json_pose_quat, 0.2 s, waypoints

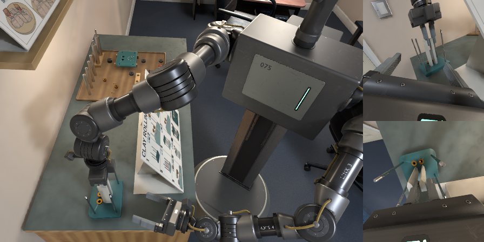R 609 -341 132, 0 0 -100, -78 -63 0, 20. L 600 -182 121, 29 -96 0, -83 -25 -50, 110. Base. Camera 808 41 920, -56 -31 -77, -56 83 7
{"right": {"position": [0.609, -0.341, 0.132], "rotation": [0.002, -0.903, 0.430, -0.001], "gripper": 0.020}, "left": {"position": [0.600, -0.182, 0.121], "rotation": [0.262, 0.438, -0.553, 0.658], "gripper": 0.110}, "base": [0.000, 0.000, 0.000]}

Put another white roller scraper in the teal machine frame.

{"right": {"position": [0.609, -0.341, 0.136], "rotation": [0.002, -0.903, 0.430, 0.000], "gripper": 0.023}}
